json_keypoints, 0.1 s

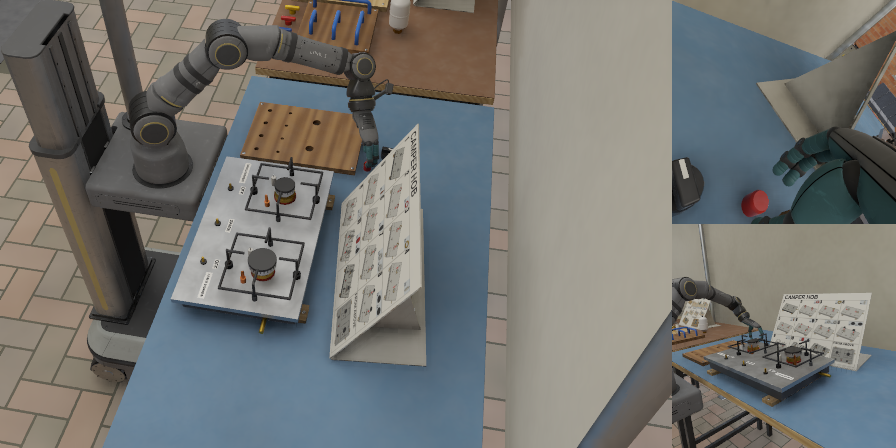R 568 73 26, 0 -1 -100, 34 -94 1, 39, tips 12 14 104, 20 65 105, 5 65 105. Base. Camera 669 -1190 1229, -9 65 -76, 99 17 3
{"arm": {"points": [568.1, 74.2, 146.5, 558.0, 101.1, 26.3, 577.9, 45.5, 26.7], "thumb": [12.3, 13.6, 104.5], "index": [20.0, 65.2, 105.3], "middle": [5.2, 65.4, 105.2]}, "base": [0.0, 0.0, 0.000]}

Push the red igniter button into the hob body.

{"arm": {"points": [568.8, 72.2, 125.0, 558.7, 99.9, 5.0, 579.1, 44.4, 5.0], "thumb": [12.4, 13.4, 104.5], "index": [20.0, 65.3, 105.3], "middle": [5.2, 65.5, 105.2]}}
